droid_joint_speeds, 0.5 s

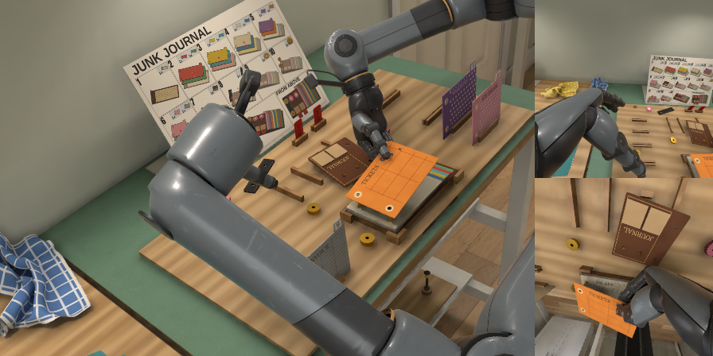R joints 70 46 -74 78 -55 89 -95, 440 17 891, -76 62 -19, 8 -21 -97, 0, tips 17 40 122, 24 52 124, 6 51 124, -13 49 121. L joints 11 74 25 90 -82 87 -154, 503 377 1087, -2 -61 -79, -98 -12 12, 96, tips 17 13 122, 29 -106 123, 6 -107 125, -18 -107 121. Torso joints 553. Base. Camera 58 865 1581, 49 -63 -61, -84 -52 -14

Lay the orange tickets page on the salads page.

[-0.01, -0.01, -0.01, 0.00, -0.01, -0.01, -0.01, 1.00, 0.000, 0.000, 0.000, 0.000, 0.000, 0.000, 0.000, 0.000, 0.000, 0.000, 0.000, 0.000, 0.00, 0.00, 0.00, 0.00, 0.00, 0.00, 0.00, 0.00, 0.000, 0.000, 0.000, 0.000, 0.000, 0.000, 0.000, 0.000, 0.000, 0.000, 0.000, 0.000, 0.000, 0.000, 0.000, 0.000]
